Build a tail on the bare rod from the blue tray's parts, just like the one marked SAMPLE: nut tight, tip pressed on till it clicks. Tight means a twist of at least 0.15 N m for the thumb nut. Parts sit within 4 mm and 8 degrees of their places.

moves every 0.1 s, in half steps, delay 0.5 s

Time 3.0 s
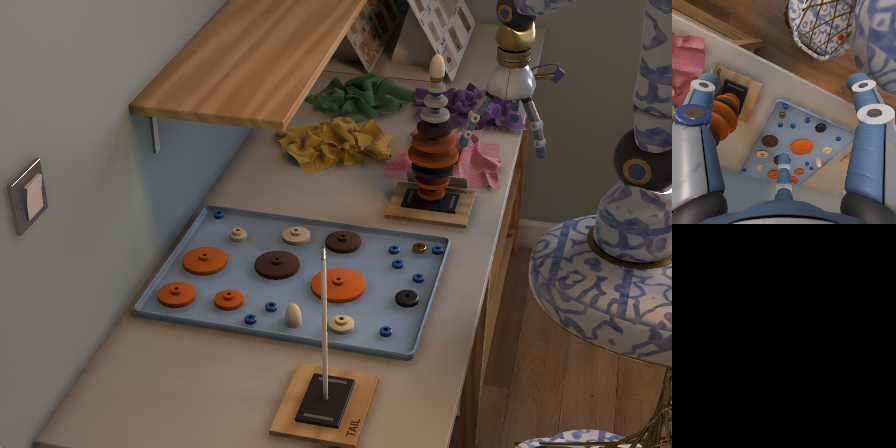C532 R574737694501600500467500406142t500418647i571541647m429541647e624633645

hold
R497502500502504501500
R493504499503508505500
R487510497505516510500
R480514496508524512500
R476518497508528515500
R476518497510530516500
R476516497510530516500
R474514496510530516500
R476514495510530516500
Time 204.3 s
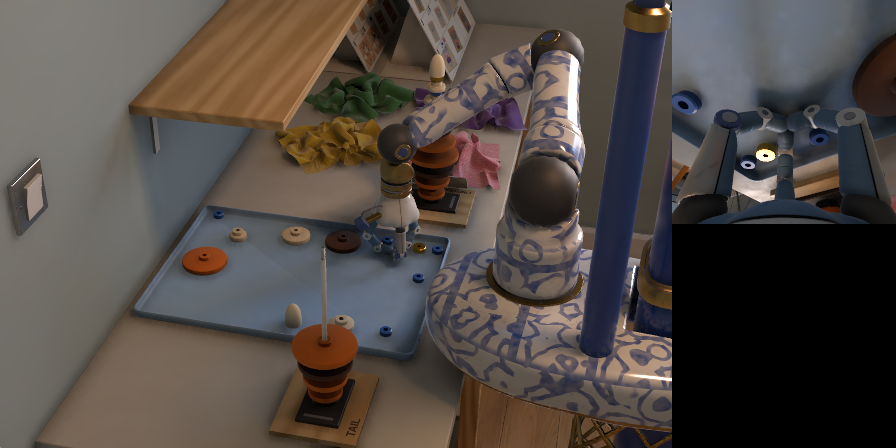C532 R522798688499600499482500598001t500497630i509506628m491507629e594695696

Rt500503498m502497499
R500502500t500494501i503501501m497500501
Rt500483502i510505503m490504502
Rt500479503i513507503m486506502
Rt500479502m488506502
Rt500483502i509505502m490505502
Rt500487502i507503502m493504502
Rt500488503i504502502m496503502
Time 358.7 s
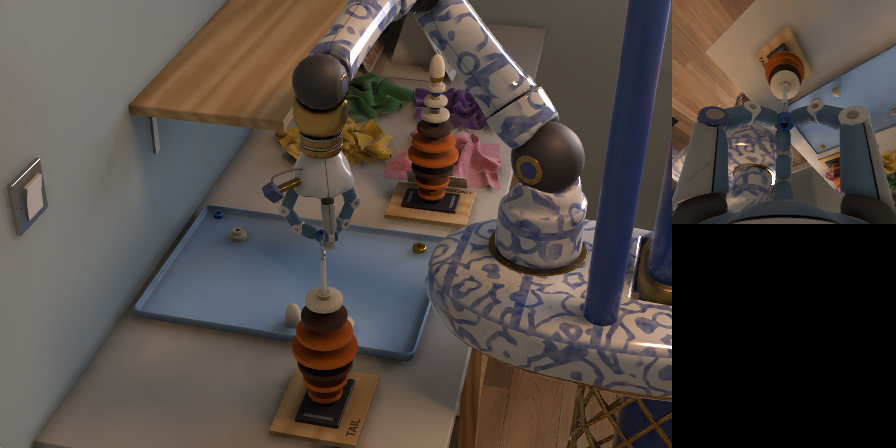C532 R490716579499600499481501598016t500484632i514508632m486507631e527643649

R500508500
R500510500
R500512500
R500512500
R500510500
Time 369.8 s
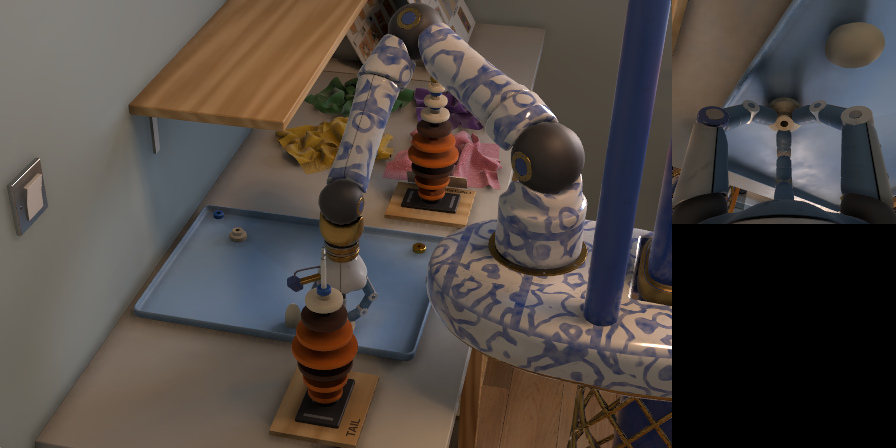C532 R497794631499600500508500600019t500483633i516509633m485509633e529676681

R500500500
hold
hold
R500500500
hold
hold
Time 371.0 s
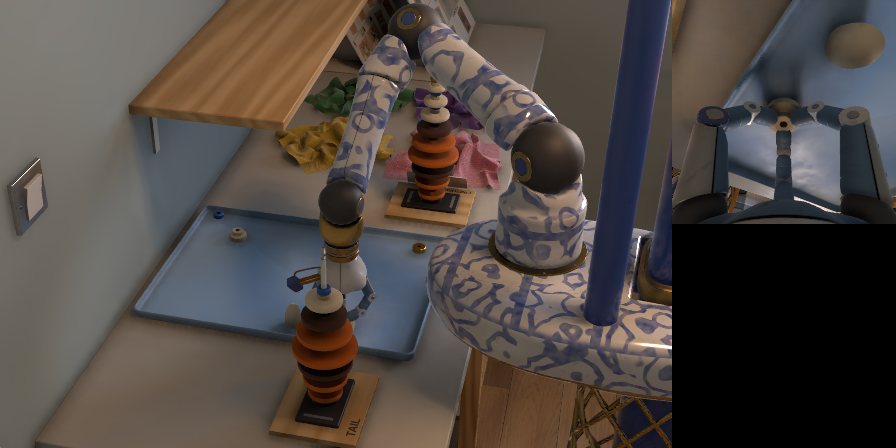C532 R497794631499600500508500600016t500484632i514508631m486508632e529676681

R504480498
hold
R501500498
hold
R501496498t500506497i492495495
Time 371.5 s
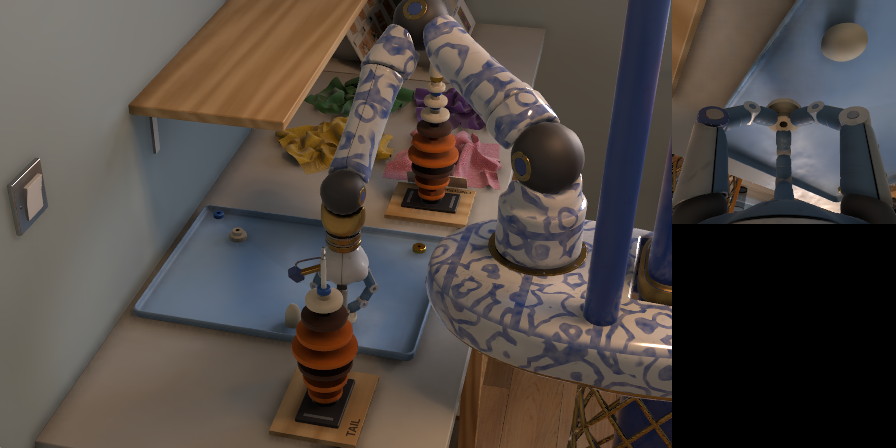C532 R498788630499600500508500600016t500484632i514508631m486508632e532670680

R501484496t500507496i491495494m509495494
R502468491e514480499
R506442487e527464497
R509422484497500500500e536448492
R506416481498498499500e535444488
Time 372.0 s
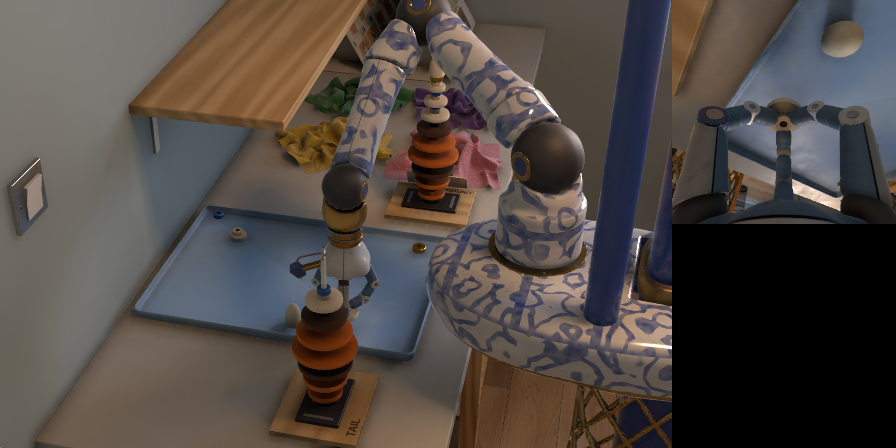C532 R498787630499600500508500600016t500484632i514508632m486508632e532670680

R500418476498496499500e529454485
R495422472498494499500e522462484
R492422469498492499500e517466483
R491420465500490500500e513470482
R492418461500488500500e510474482
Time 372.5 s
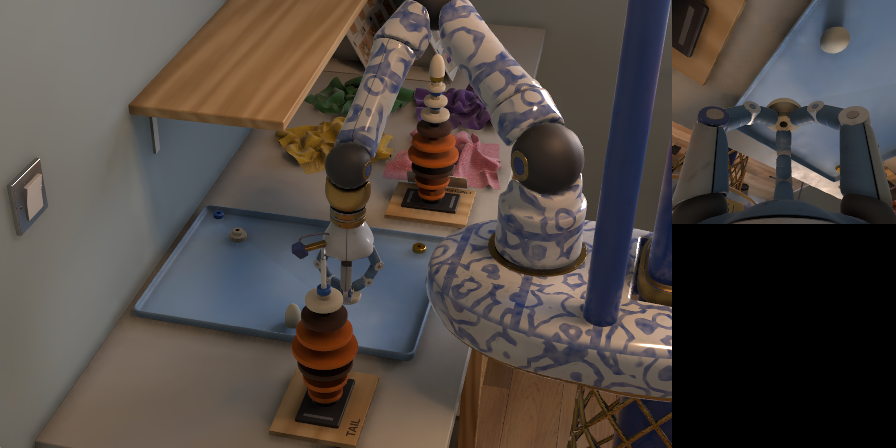C532 R499771627498600500507500600016t500484632i514508632m486508632e539659678

R492420464498488499500e509478484
R494422468498490499500e508482485
R494424468500490497500e505484486
R495424463500490497500e500484482
R492422458500490500500e494484479
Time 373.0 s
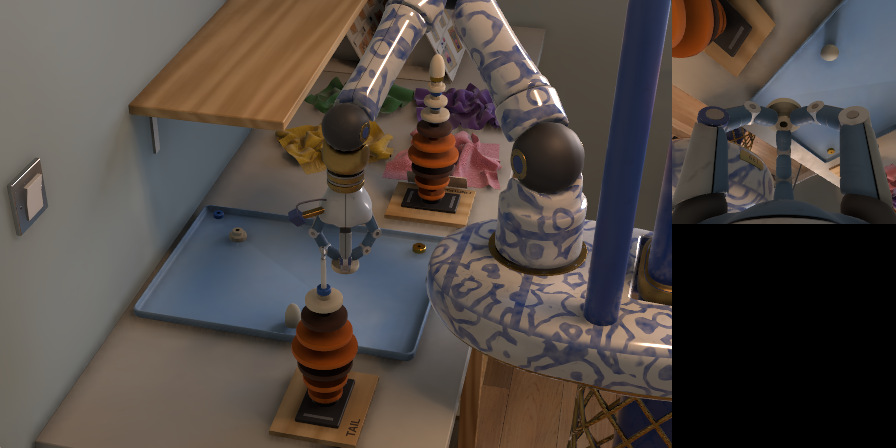C532 R498752619498600500501500600016t500484632i514508632m486508632e544651674

R489422458500490500500
R486424458498488499500
R484426454498490499500e481486470
R487438448500492500500e475486465
R489452440e472484457
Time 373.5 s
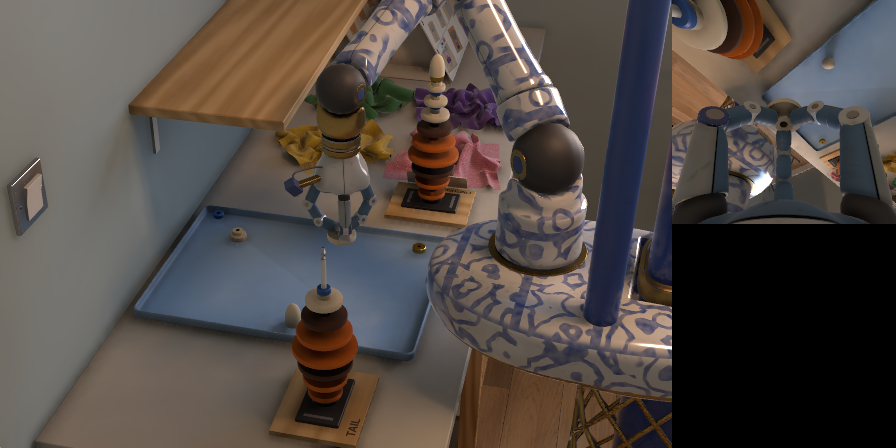C532 R496732610499600499491501600016t500484632i514508632m486508632e546646670

R487466430500498500500e465484446
R484478422e459486440
R482492426e459492443
R486506437
R492520464
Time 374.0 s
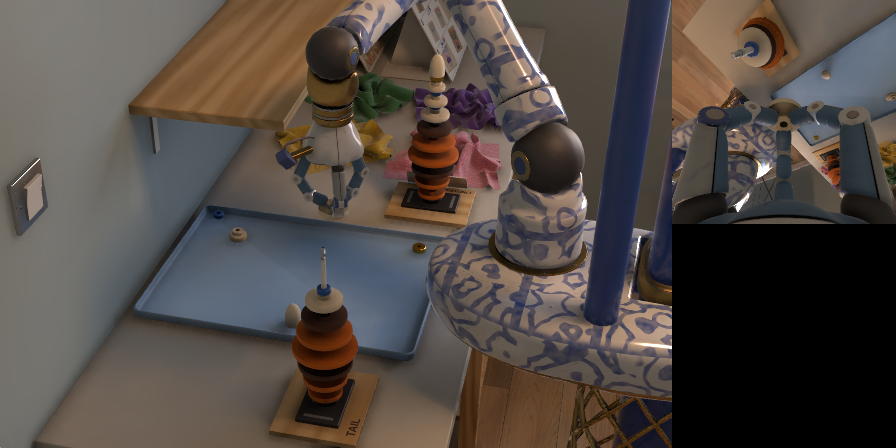C532 R493713596499600499482500598016t500484632i514508632m486508632e541640660

R499528486m509494494
R503520500
hold
R500500500
hold
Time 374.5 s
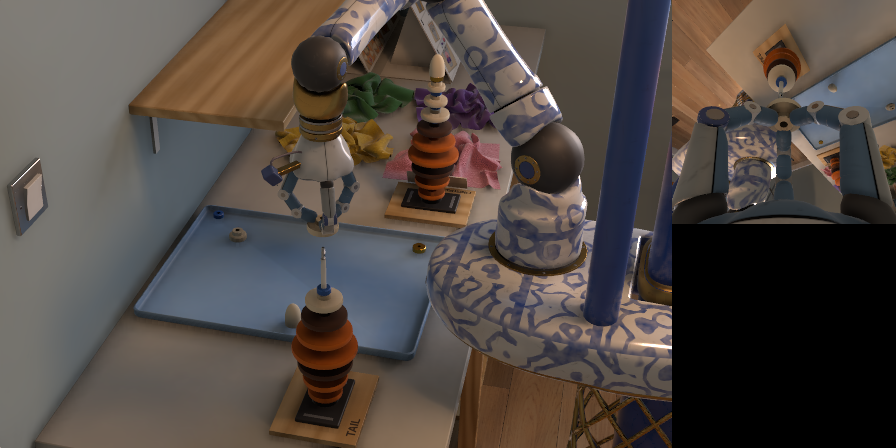C532 R489711580499600500482500598016t500484632i514508632m486508632e533638648

hold
R498502499
R498504499
R498506499
R500506500
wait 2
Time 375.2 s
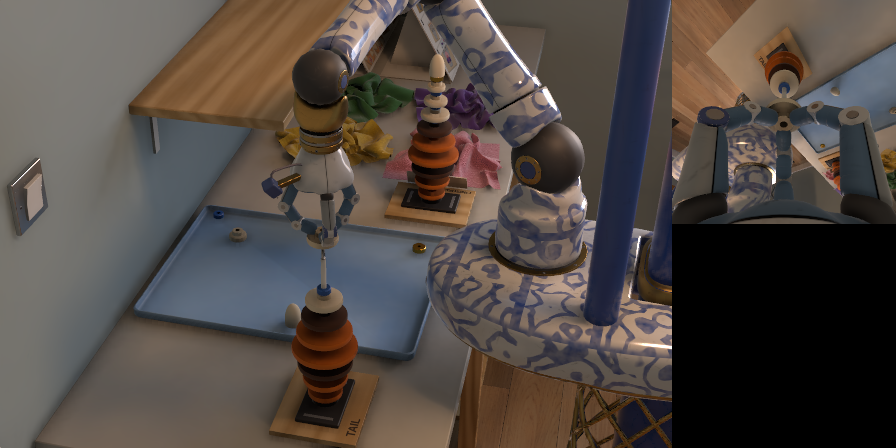C532 R489715579499600499482501598016t500484632i514508631m486508632e531639647

R500500500
hold
hold
hold
R499500502
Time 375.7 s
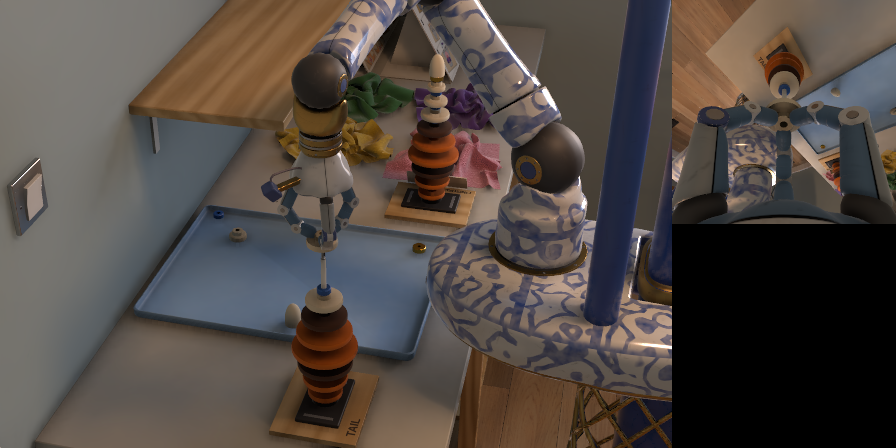C532 R489716579499600499482501598016t500484632i514508631m486508632e531639647

R499502502
R500504500
R500504500
R500506500
R500508500
R500510500
R500500500
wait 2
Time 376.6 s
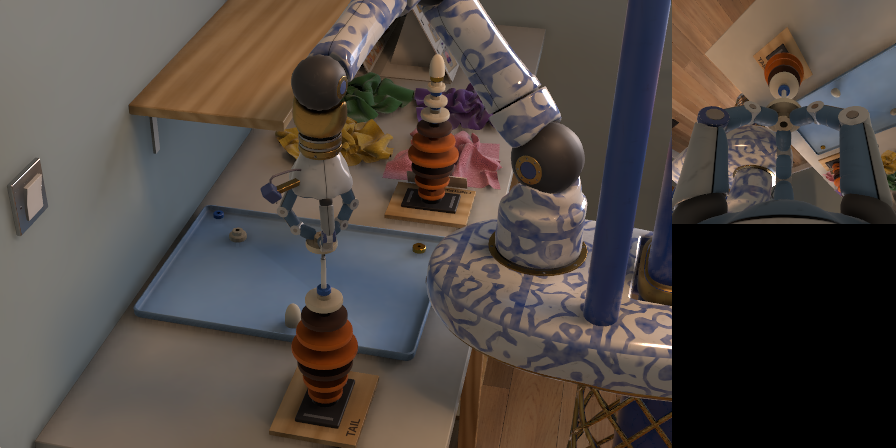C532 R489717579499600499482501598016t500484632i514508631m486508632e530639647

hold
hold
hold
hold
R502500501
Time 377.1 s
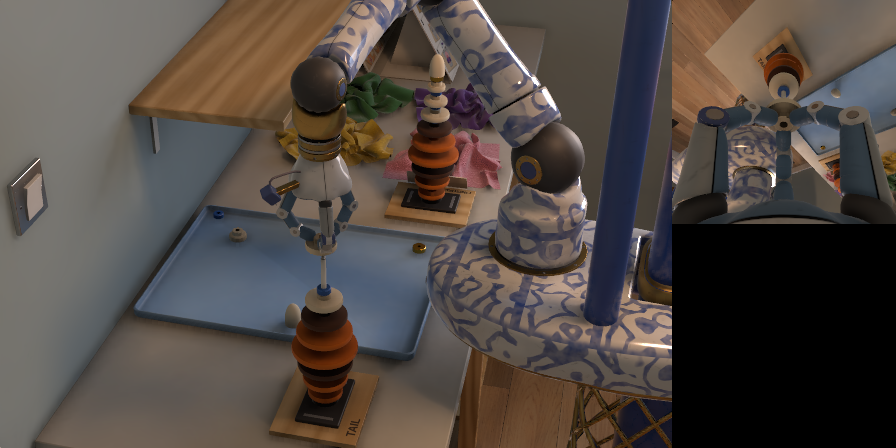C532 R489718579499600499482501598016t500484632i514508631m486507632e530639647

R503502500
R503504500
R500506500
R500506500
R500508500
R500510500
R500512500
R500512500
R500510500
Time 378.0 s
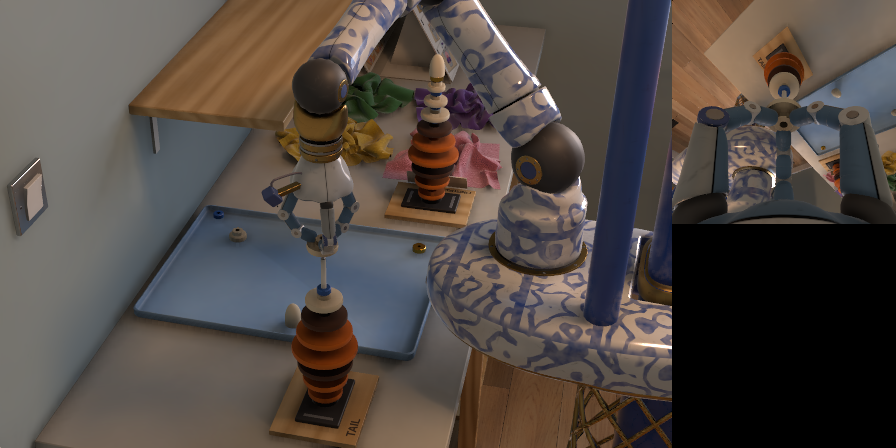C532 R489719579499600499482501598016t500484632i514508631m486507632e530639647

R500510500
R500510500
R500512500
R500500500
hold
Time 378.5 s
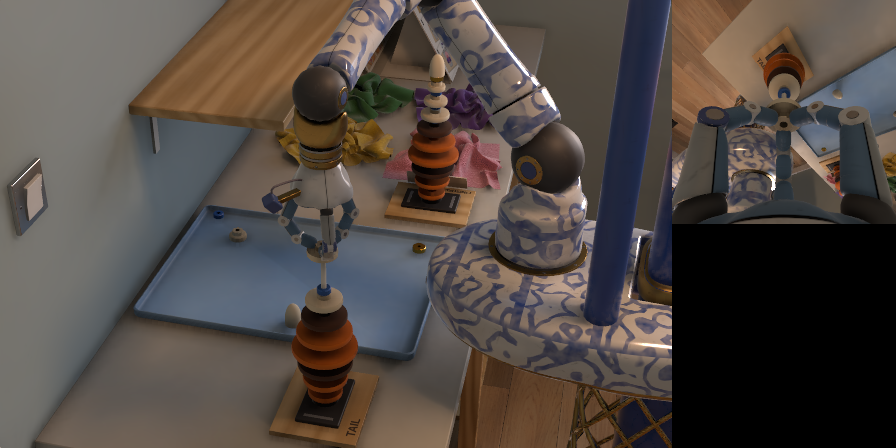C532 R489721579499600499482501598016t500484632i514508631m486507632e530640646

hold
hold
hold
hold
hold
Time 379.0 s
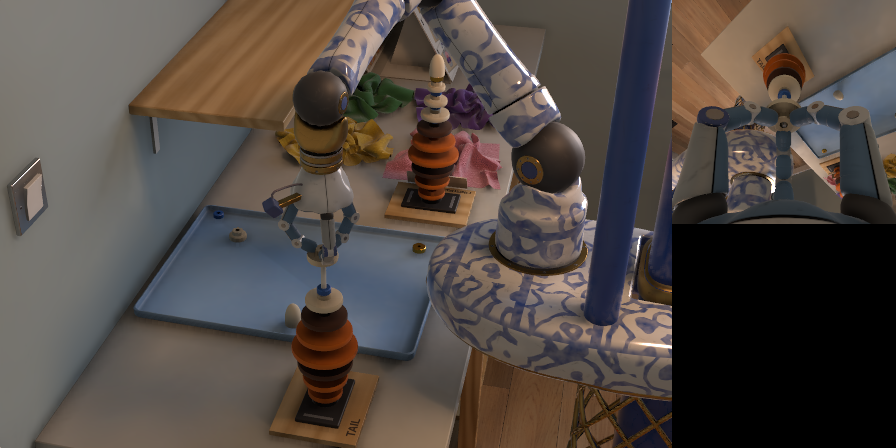C532 R489723579499600499482501598016t500484632i514508631m486507632e530640646

hold
hold
R499502502
hold
hold
R498502499
hold
hold
R500500500
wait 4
R500502500
R500504500
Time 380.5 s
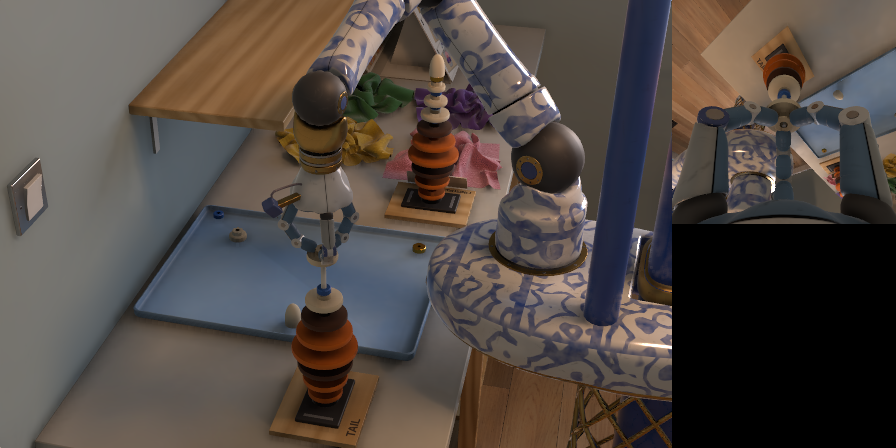C532 R489723579499600499482501598016t500484632i514508631m486507632e530640646

R500506500
R500500500
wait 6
R502500501
R502502501
R502504501
R500506500
R500500500
hold
hold
hold
hold
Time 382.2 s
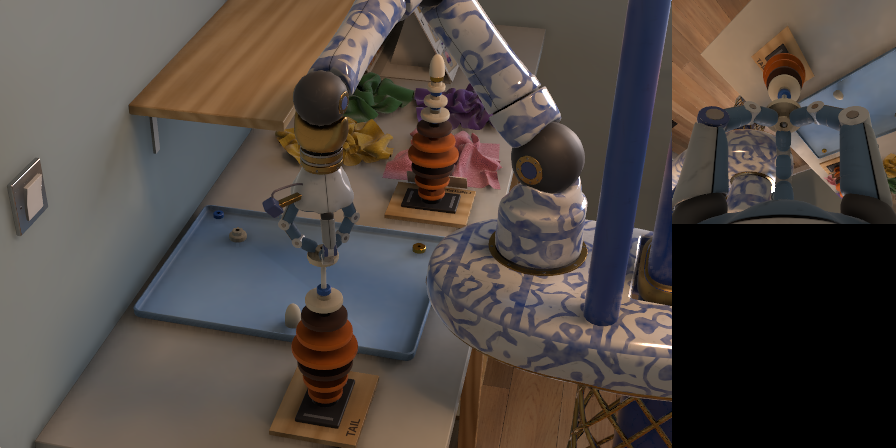C532 R489723579499600499482501598016t500484632i514508631m486507632e530639646

hold
hold
R500502500
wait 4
R499498502
hold
R503498500
R504496498
hold
R500500500
R500504500
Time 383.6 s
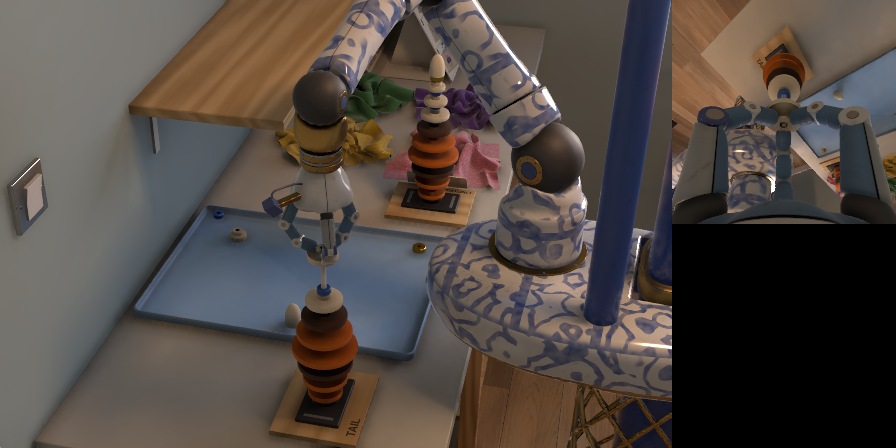C532 R489722579499600499482501598016t500484632i514508631m486507632e530639646

hold
R500502500
R500502500
hold
R500504500
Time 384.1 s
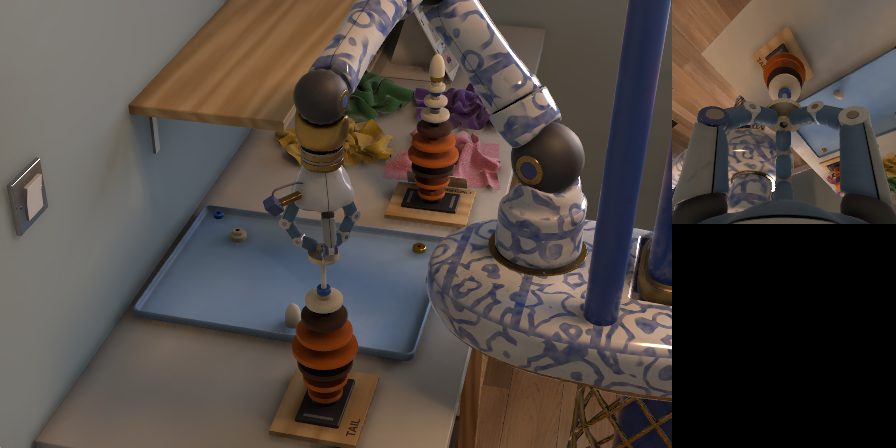C532 R490722579499600499482501598016t500484632i514508631m486507632e530639646

hold
R500500500
R498498499
R497498497
R496498499
R497496500i491495494m510495493
R500498500
R501500498
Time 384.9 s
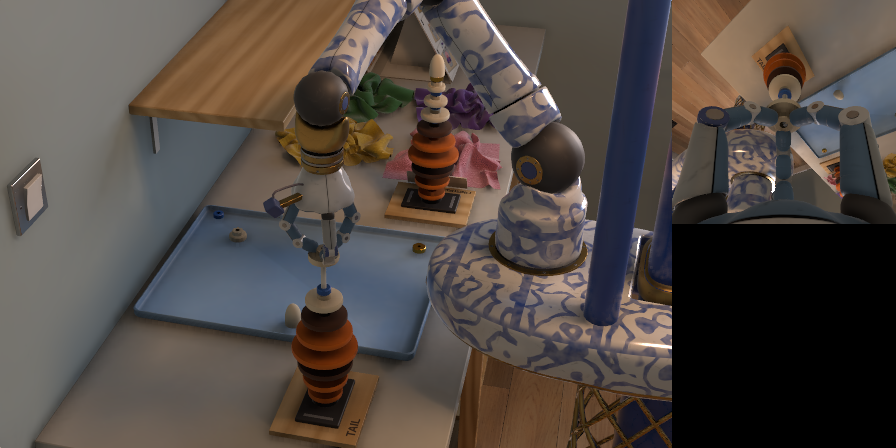C532 R490723579499600499482501598016t500484632i514508631m486507632e530639646

R500502500
R500504500
hold
R500502500
hold
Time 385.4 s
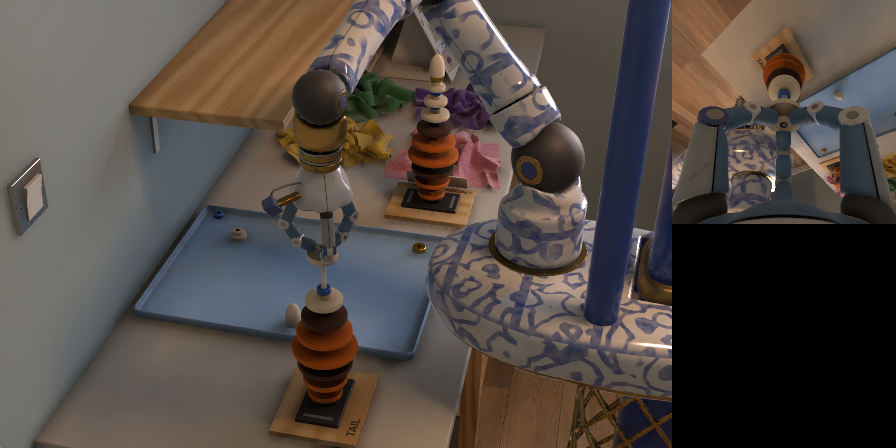C532 R489722579499600499482501598016t500484632i514508631m486507632e530639646

hold
R497500503
hold
R500496503
R503496503
R503500503
hold
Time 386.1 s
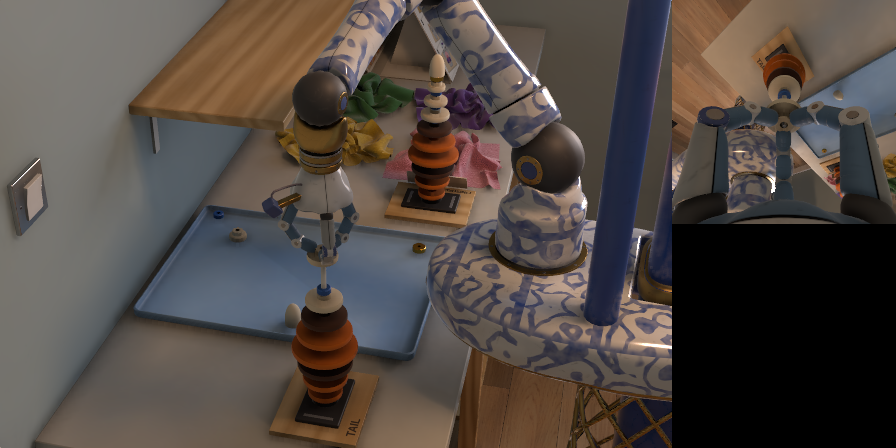C532 R489723579499600499482501598016t500484632i514508631m486508632e530639646

R500502500
R500502500
R500504500
hold
hold
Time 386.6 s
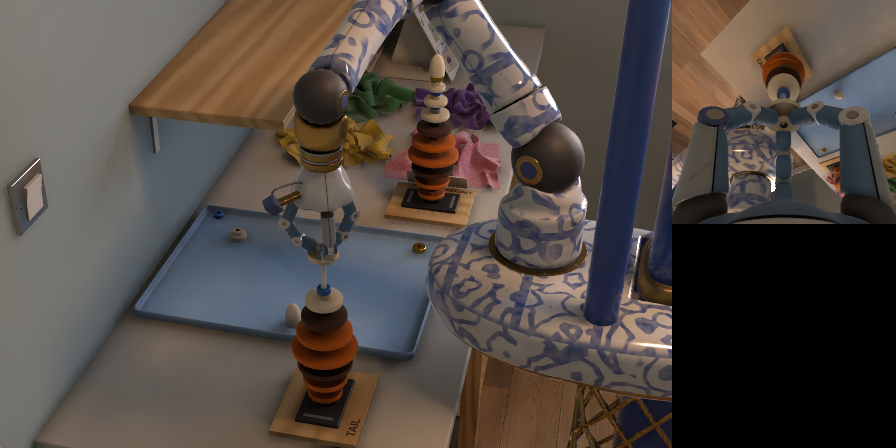C532 R489722580499600499482501598016t500484632i514508631m486508632e531639646

R498502499
R501500498
R503498500
R503498500
R503496497
hold
R501500498
hold
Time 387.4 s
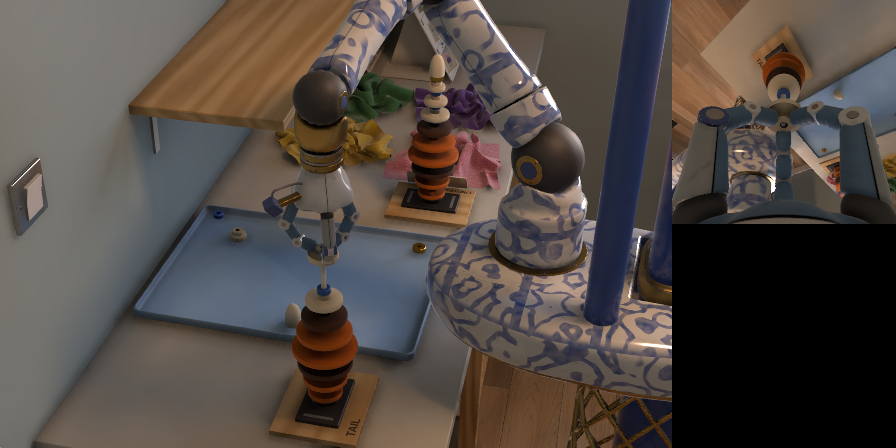C532 R489723579499600499482501598016t500484632i514508631m486508631e531639646

R500502500
R500502500
R500502500
R500502500
R500504500
hold
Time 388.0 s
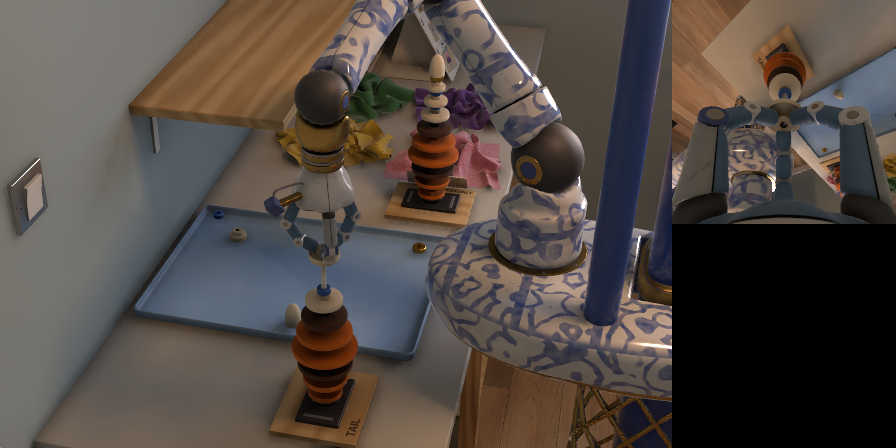C532 R490722579499600499482501598016t500484632i514508631m486508631e531638646

R502502501
R500498500
R500498497
hold
R500496497
hold
R500500500
hold
R502504501
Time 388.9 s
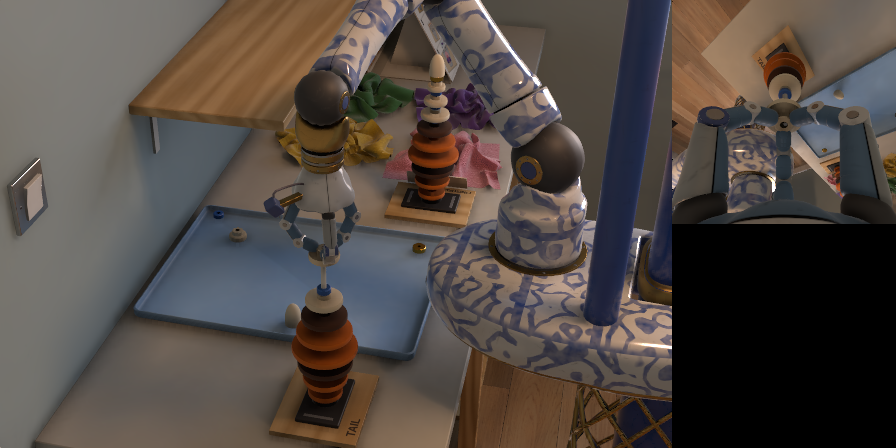C532 R490722579499600499482501598016t500484632i514508631m486508631e531638645

hold
R500502500
hold
R500502497
hold
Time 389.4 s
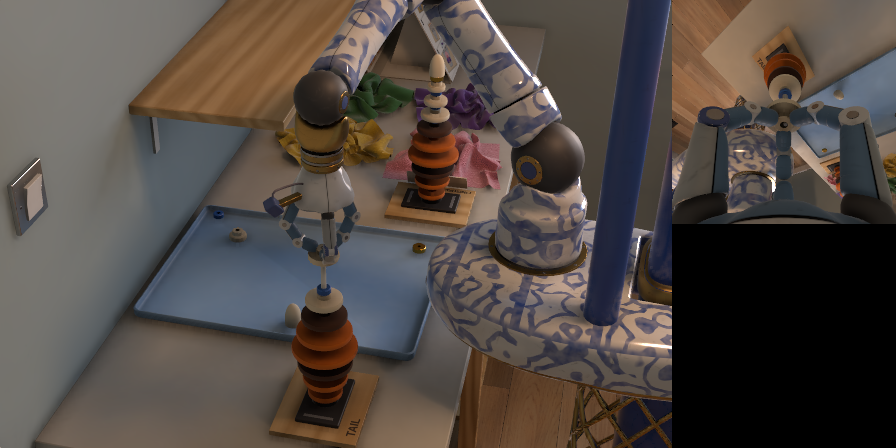C532 R490722579499600499482501598016t500484632i514508631m486508631e531638645

R497498497
R498500499
hold
R500502500
hold
R500504500
hold
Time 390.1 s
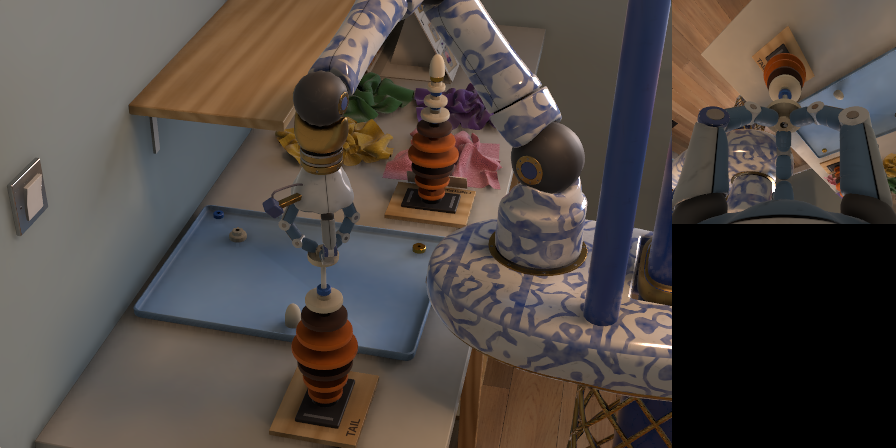C532 R489723579499600499482501598016t500484632i514508631m486508631e531638645

R496500499
hold
R497498500
R499496502
R497498500
R499500502
R500502500
R500504500
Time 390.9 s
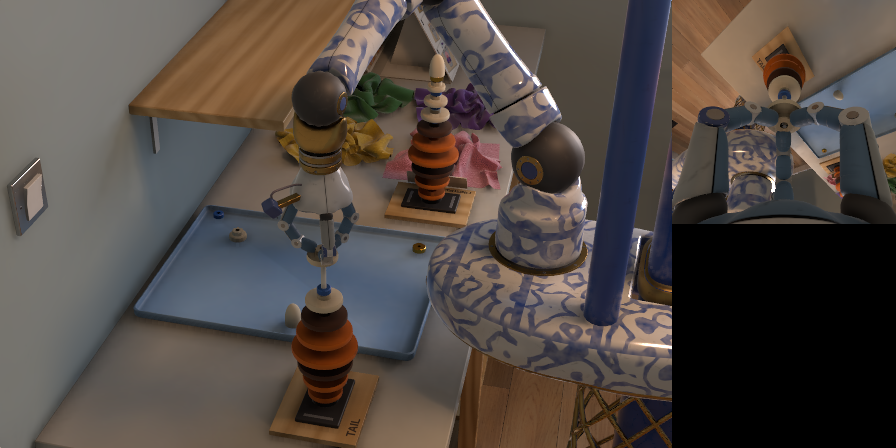C532 R489723579499600499482501598016t500484631i513508631m485508631e530638645

hold
R500504500
hold
R499500502
R499498504
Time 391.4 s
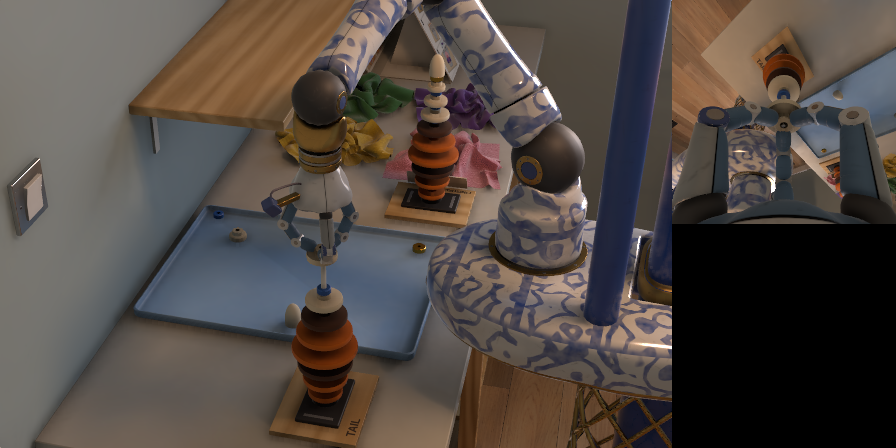C532 R489722579499600499482501598016t500484632i514508631m485508631e531638645

hold
R503498503
R502498501
R500498500
R497500500
R497502500
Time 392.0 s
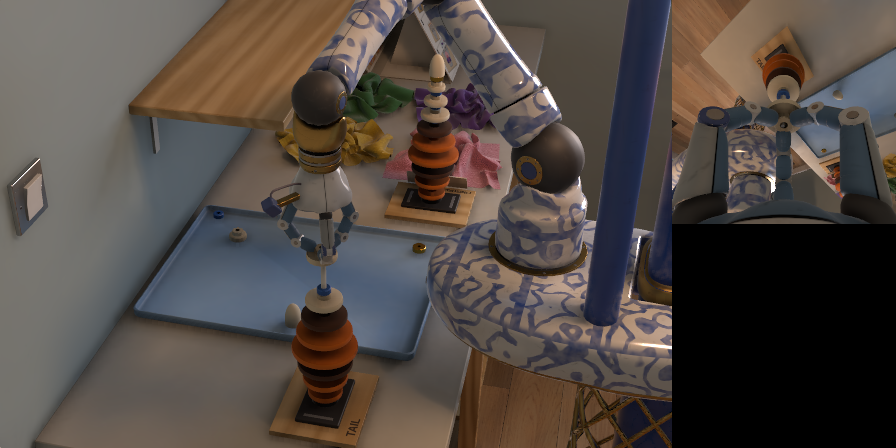C532 R489722579499600499482501598016t500484632i514508631m485508631e531638645

R500504500
hold
Rm510495495
hold
R503500503
R504500501
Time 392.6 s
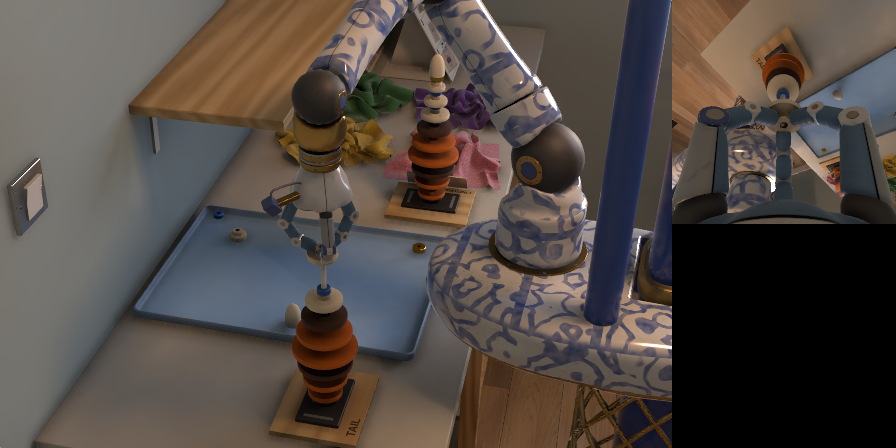C532 R489722579499600499482501598016t500484632i514508631m485508631e531638645

R506500500
R504498498
R503496497
R501498498
R500502500
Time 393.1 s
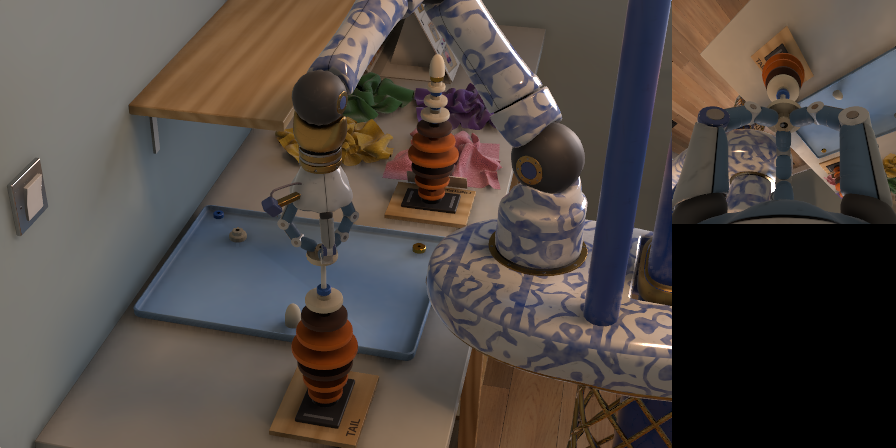C532 R489723580499600499482501598016t500484632i514508631m486508632e531638645

R500504500
hold
R500502500
hold
R501500498
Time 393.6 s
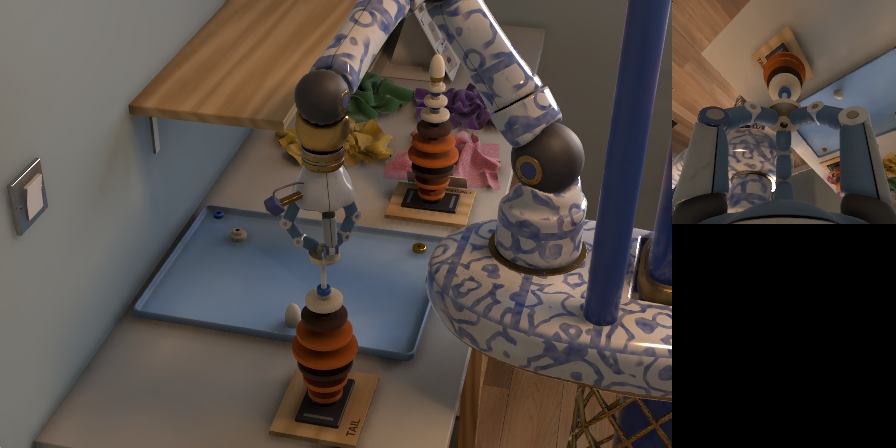C532 R490722579499600499482501598016t500484632i514508631m486508632e532637645

R500498497
hold
R497496497
hold
R498500499
hold
R500502500
R500502500
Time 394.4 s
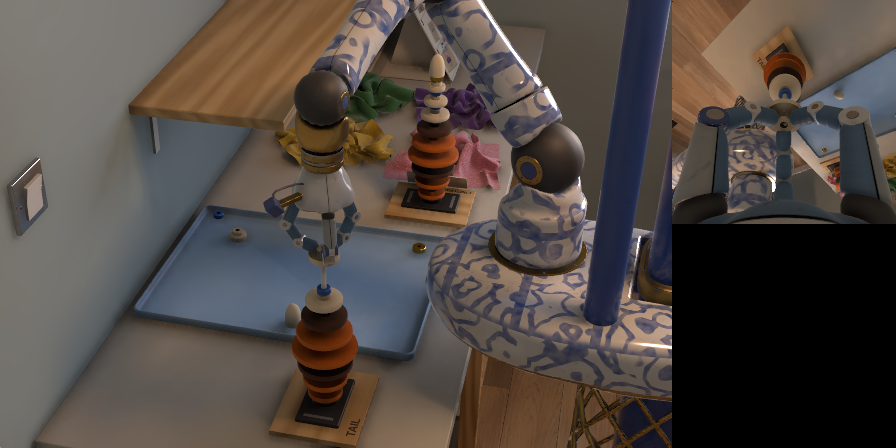C532 R490722579499600499482501598016t500484632i514508631m486508632e532637645

R500504500
hold
hold
hold
R500500500
R499500502
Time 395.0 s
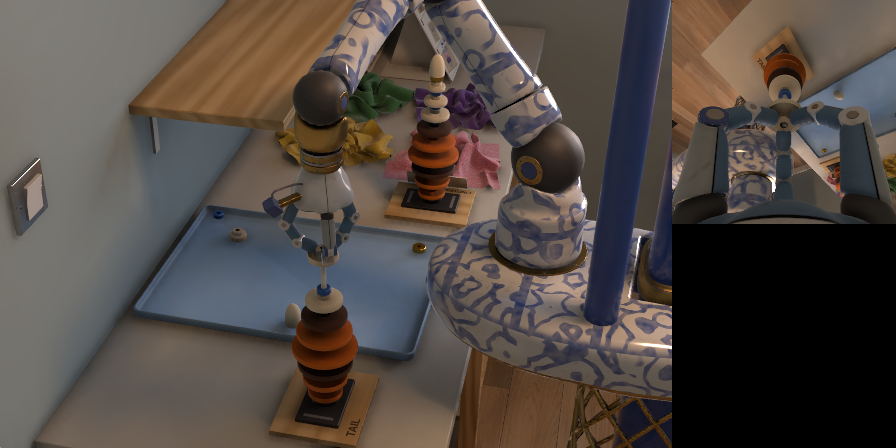C532 R489722579499600499482501598016t500484632i514508631m486508632e531638645

R500498503
R500496503
hold
R500500500
R500502500
R500502500
R500502500
R500504500i490495493m510495493
hold
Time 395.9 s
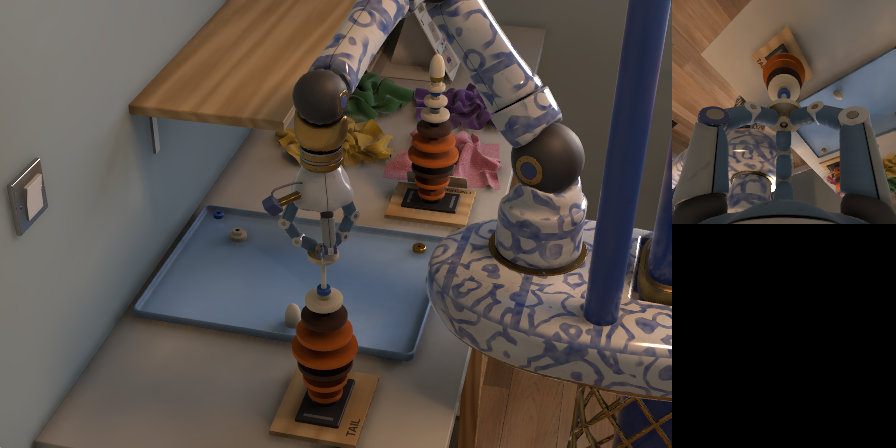C532 R489722579499600499482501598016t500484632i514508631m486508632e532637645

R500502500
R500502500
hold
R500502500
R500502500
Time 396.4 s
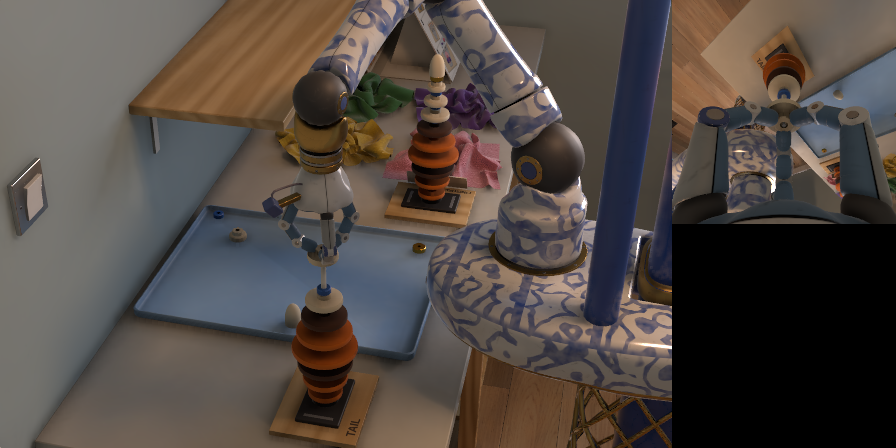C532 R489723579499600499482501598016t500484632i514508631m486508632e531637645

R500504500
hold
R500502500
R500502500
R500502500
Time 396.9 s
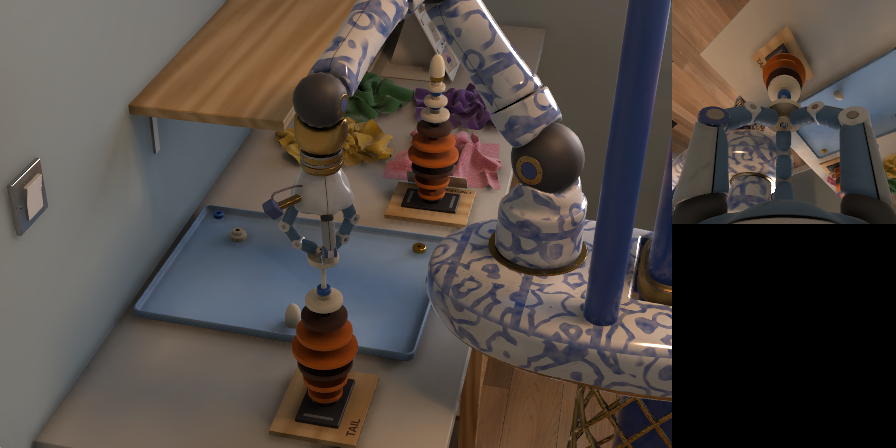C532 R489723579499600499482501598016t500484632i514508631m486508632e531638645

R500502500
R500502500
R500502500
R500502500
R500504500
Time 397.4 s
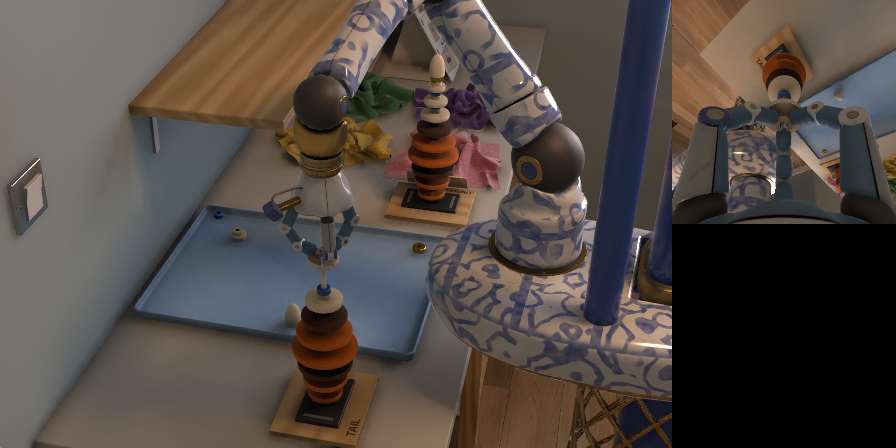C532 R489724579499600499482501598016t500484632i514508631m486508632e531638645

hold
R500502500
R500502500
hold
R500502500
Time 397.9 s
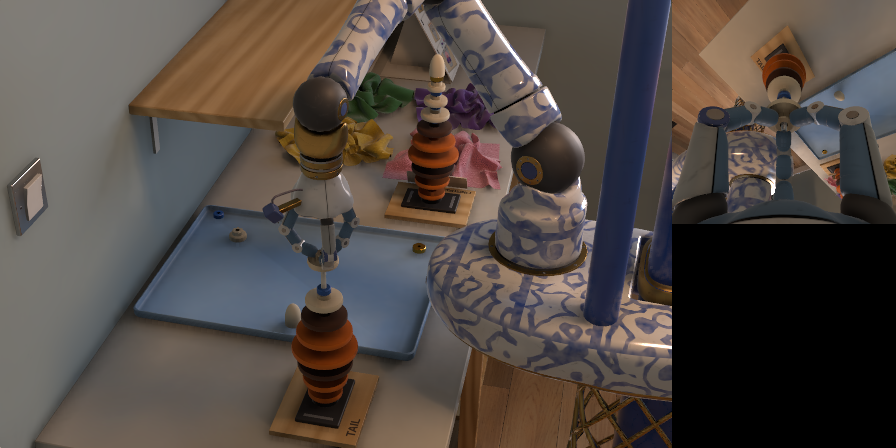C532 R489725579499600499482501598016t500484632i514508631m486508632e531638644

R500504500
hold
R500502500
R500502500
R500504500
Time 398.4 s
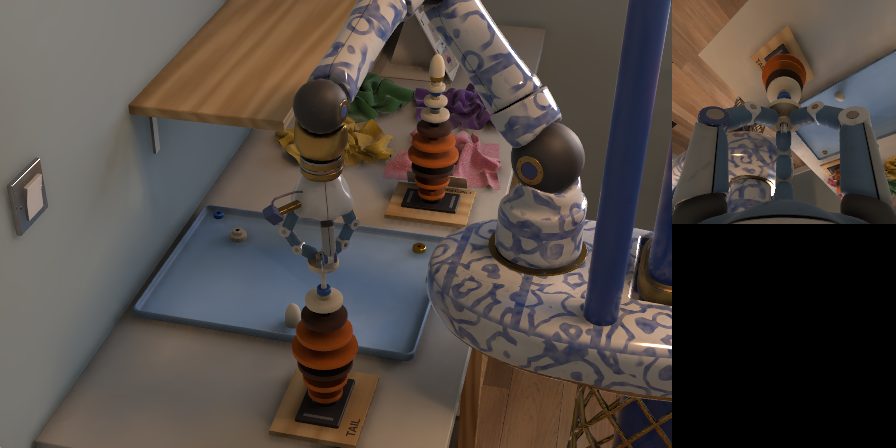C532 R489726579499600499482501598016t500484632i514508631m486508632e531638644

hold
R500502500
R500502500
R500502500
R500502500
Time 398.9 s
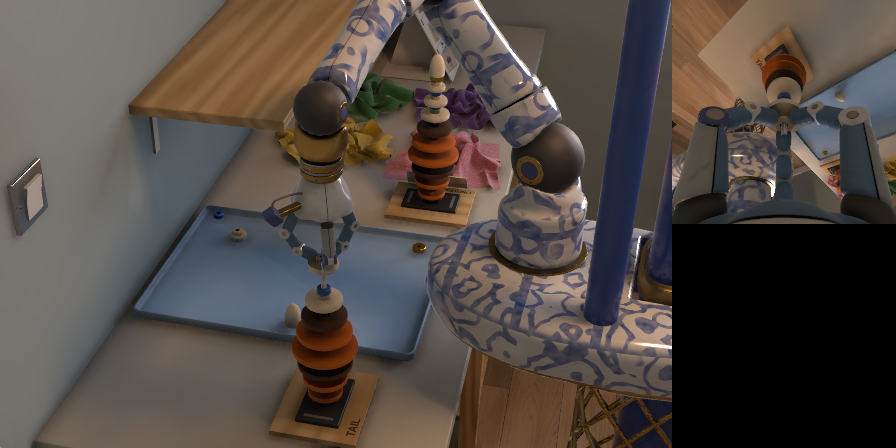C532 R489727579499600499482501598016t500484632i514508631m486508632e530638644

R500502500
R500504500
hold
R500502500
R500502500
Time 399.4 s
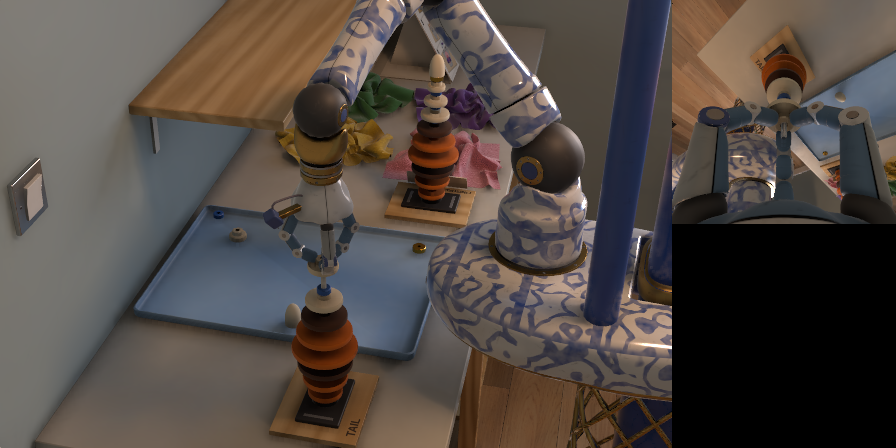C532 R489727579499600499482501598016t500484632i514508631m486508632e530638644

R500502500
R500502500
R500502500
R500502500
R500502500
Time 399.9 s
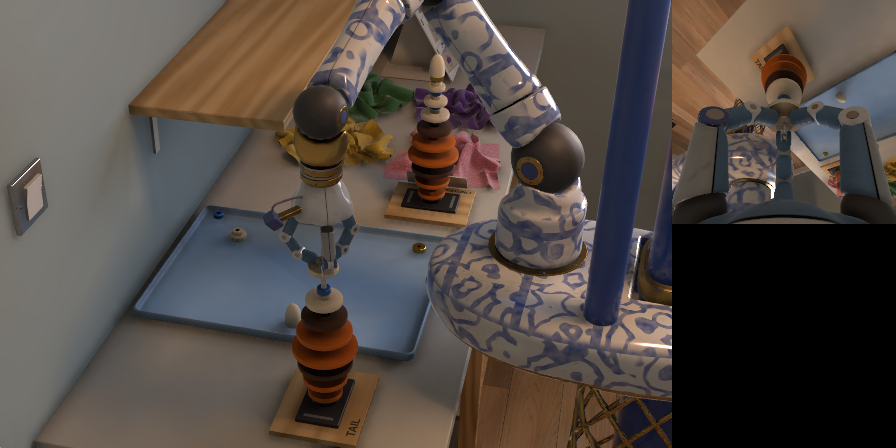C532 R489728579499600499482501598016t500484632i514508631m486508632e530638644

R500502500
R500504500
hold
R500502500
R500502500
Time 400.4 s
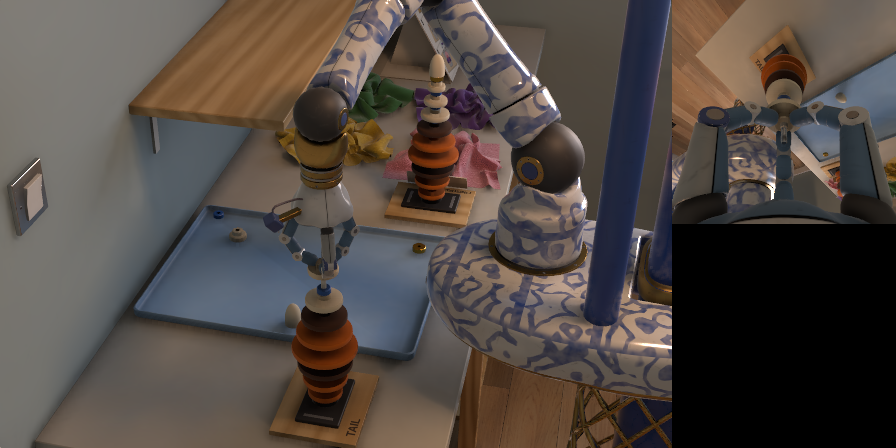C532 R489729579499600499482501598016t500484632i514508631m486508632e530639644

hold
R499502502
R500504500
R500504500
R500502500
